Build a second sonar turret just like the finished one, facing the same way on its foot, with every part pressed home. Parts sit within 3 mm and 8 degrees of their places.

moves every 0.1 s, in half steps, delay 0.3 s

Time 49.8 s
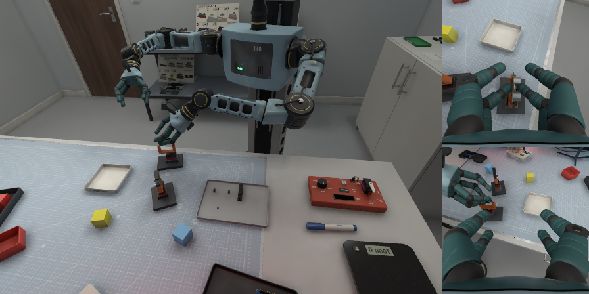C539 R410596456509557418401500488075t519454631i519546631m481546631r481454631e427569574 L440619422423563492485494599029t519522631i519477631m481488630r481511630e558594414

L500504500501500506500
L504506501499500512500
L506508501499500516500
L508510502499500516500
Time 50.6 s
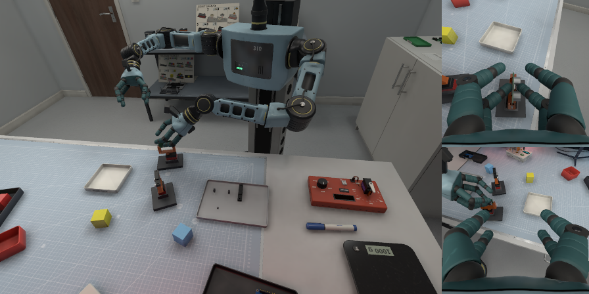C539 R410596456509557418401500488075t519454631i519546631m481546631r481454631e427569574 L440622423419557491485494599029t519522631i519477631m481488630r481511629e560597415

hold
hold
L502504500
L504512501
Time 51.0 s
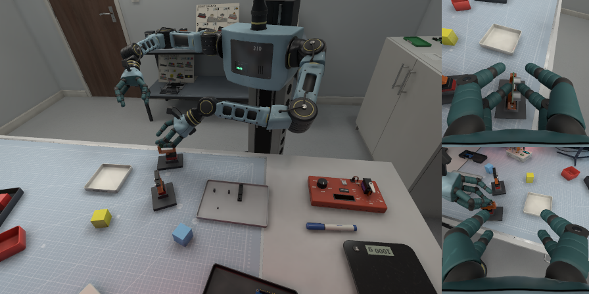C539 R410596456509557418401500488075t519454631i519546631m481546631r481454631e427569574 L440622423417555491486494599029t519522631i519477631m481488630r481511629e562599415

L504518501
L504520501
L502520500
L502518500
hold
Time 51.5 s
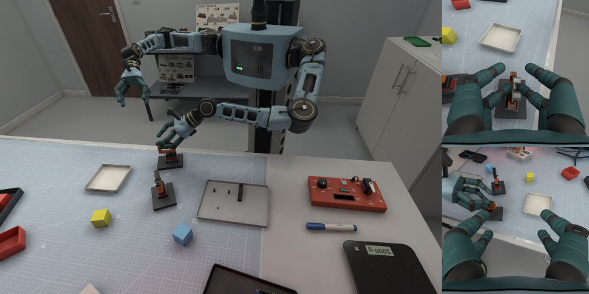C539 R410596456509557418401500488075t519454631i519546631m481546631r481454631e427569574 L440624423417555491485494599029t519522631i519477631m481488630r481511629e562599415

hold
L504504501
hold
hold
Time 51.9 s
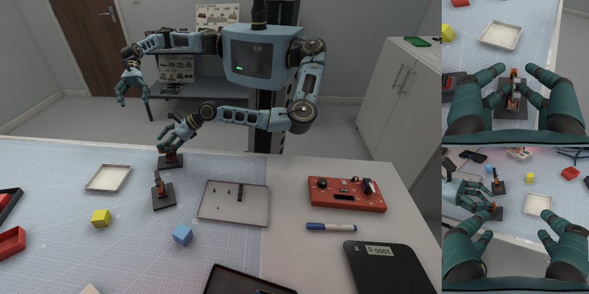C539 R410596456509557418401500488075t519454631i519546631m481546631r481454631e427569574 L440627423417555491486494599029t519522631i519477631m481488630r481511629e562601416

Lm500491499r500509499
Lm500493498r500507498
Lm500493498r500507498
Lm500490500r500509500
Lm500494502r500507502
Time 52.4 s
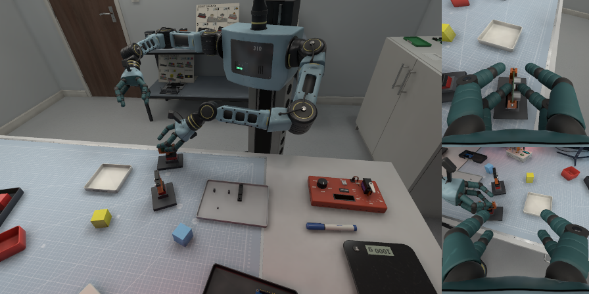C539 R410596456509557418401500488075t519454631i519546631m481546631r481454631e427569574 L440627423417555491485494599029t519522631i519477631m481486629r481513629e562601416

Lm500497503r500505503
Lr500501502
hold
Lr500499501
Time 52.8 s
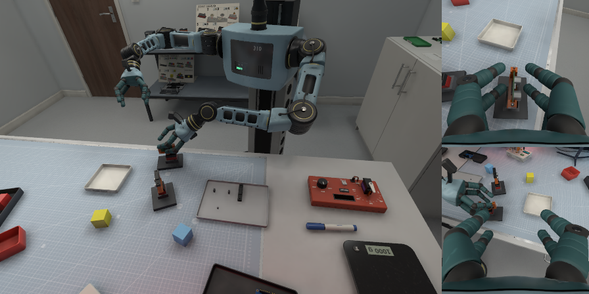C539 R410596456509557418401500488075t519454631i519546631m481546631r481454631e427569574 L441628423417555491485494599029t519522631i519477631m481477629r481522629e562601416

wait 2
L502482500
L504464499
L511444494500494500500
L525436487500488500500
L547442471498476498500
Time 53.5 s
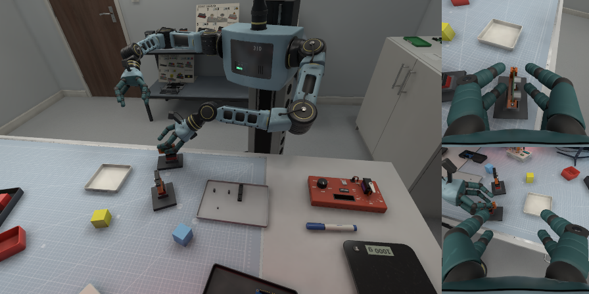C539 R410596456509557418401500488075t519454631i519546631m481546631r481454631e427569574 L441627423417555491485494599029t519522631i519477631m481477631r481522631e562601416

L571458456498464498500
L585474446498456498500
L590486443498450498500
L592492442498450498500
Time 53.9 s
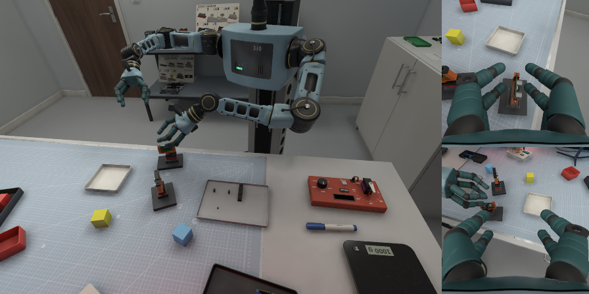C539 R410596456509557418401500488075t519454631i519546631m481546631r481454631e427569574 L444618420418555486480494598029t519522631i519477631m481477631r481522631e564598414

L592498442499448496500
L592504440499448496500
L592506440499448496500
L594512440499450496500
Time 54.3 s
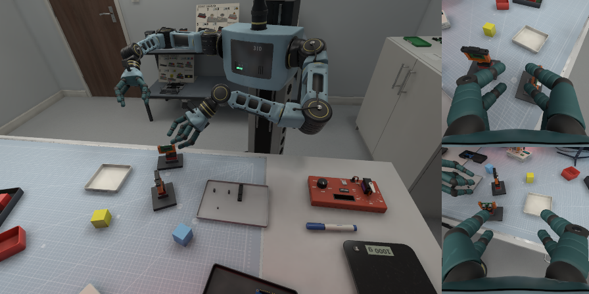C539 R410596456509557418401500488075t519454631i519546631m481546631r481454631e427569574 L458615411425556466456495590029t519522631i519477631m481477631r481522631e572598412

L594514440499450496500
L594516440501448496500e532488494
L592520440501448496500e533476489
L592524440501448496500e532468486
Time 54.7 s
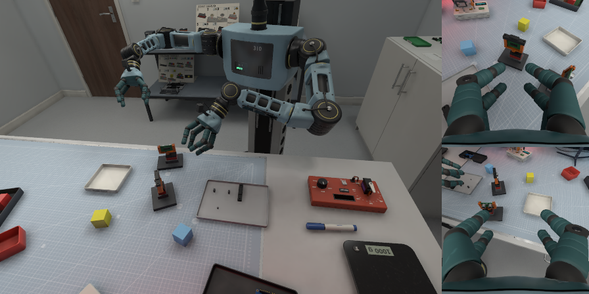C539 R410596456509557418401500488075t519454631i519546631m481546631r481454631e427569574 L473615401438557446433496574029t519522631i519477631m481477631r481522631e579599411

L592530440501448496500e529470488
L592538440501448496500e526474491
L592546440501450496500e524476493
L583556446501456496500e517482495
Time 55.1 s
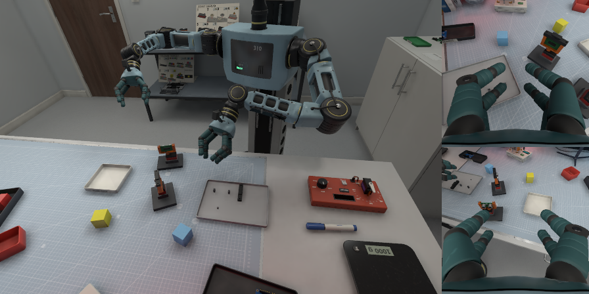C539 R410596456509557418401500488075t519454631i519546631m481546631r481454631e427569574 L486618392454558433417497555029t519522631i519477631m481477631r481522631e585597410

L571560456501462496500e513488497
L549556471501474496500e505490497
L530548482500484498500e499488496
L516530493
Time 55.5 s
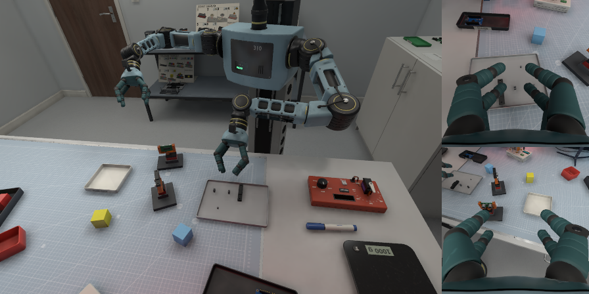C539 R410596456509557418401500488075t519454631i519546631m481546631r481454631e427569574 L503626381478559423404499527029t519522631i519477631m481477631r481522631e590593409

L509516498
hold
hold
hold
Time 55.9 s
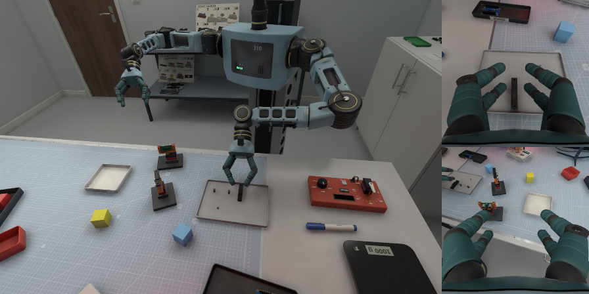C539 R410596456509557418401500488075t519454631i519546631m481546631r481454631e427569574 L509634377487560421401500516029t519522631i519477631m481477631r481522631e591591408

hold
hold
L500500502
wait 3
L502516500502500500500e494498499
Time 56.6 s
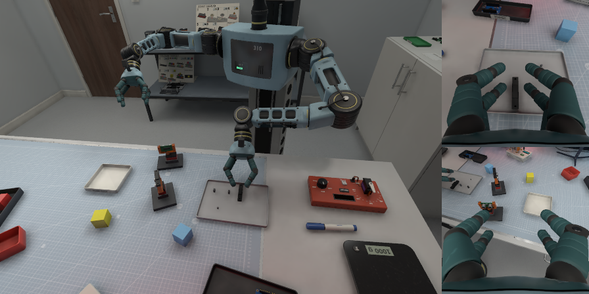C539 R410596456509557418401500488075t519454631i519546631m481546631r481454631e427569574 L509635377488560421401500515029t519522631i519477631m481477631r481522631e591591408

L502532500e490496498
L502542500e488494498
L504542503e486492497
L504528503
hold
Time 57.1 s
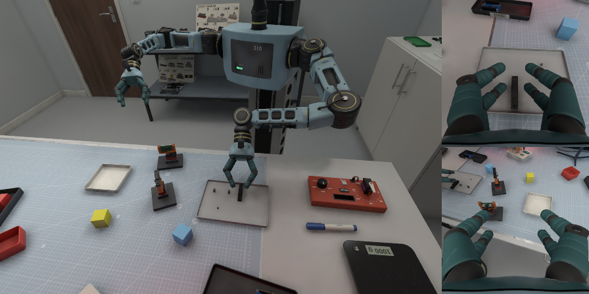C539 R410596456509557418401500488075t519454631i519546631m481546631r481454631e427569574 L509637377488560421401500515029t519522631i519477631m481477631r481522631e590591408

hold
hold
L502500500500498500500
hold
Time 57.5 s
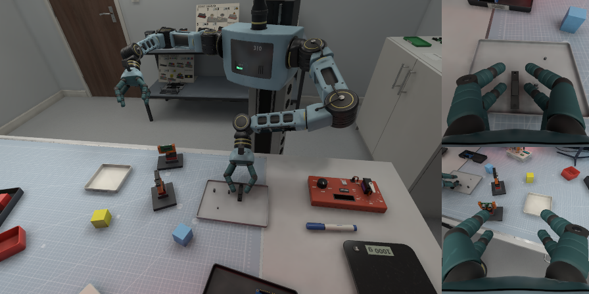C539 R410596456509557418401500488075t519454631i519546631m481546631r481454631e427569574 L509642377488560421401500515029t519522631i519477631m481477631r481522631e589590408

hold
hold
Lm500511500r500489500
Lm500514497r500486497
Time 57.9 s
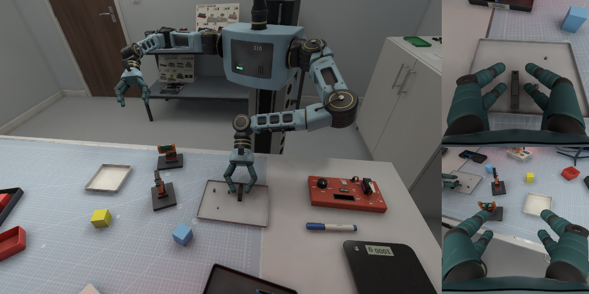C539 R410596456509557418401500488075t519454631i519546631m481546631r481454631e427569574 L509643377488560421401500515029t519522631i519477631m481477631r481522631e589590408

Lm500515496r500485496
Lm500515495r500485495
Lm500514494r500485494
Lm500515493r500484492
Lm500515493
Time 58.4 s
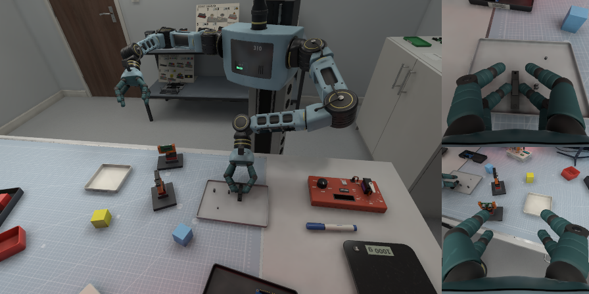C539 R410596456509557418401500488075t519454631i519546631m481546631r481454631e427569574 L509643377489560421401500514029t519522631i519477631m481487630r481512630e588590408

hold
Lr500485493
hold
hold
L502482500
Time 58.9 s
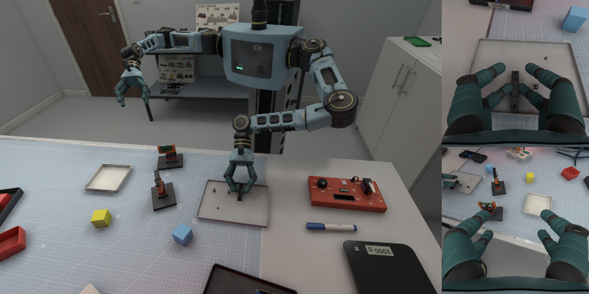C539 R410596456509557418401500488075t519454631i519546631m481546631r481454631e427569574 L509643377489560421401500514029t519522631i519477631m481488630r481511629e588590408

L500464502500502500500
L495438505500504500500
L483418511500510500500
L463406523500522500500
L444404533500532500500
L427414544500542500500
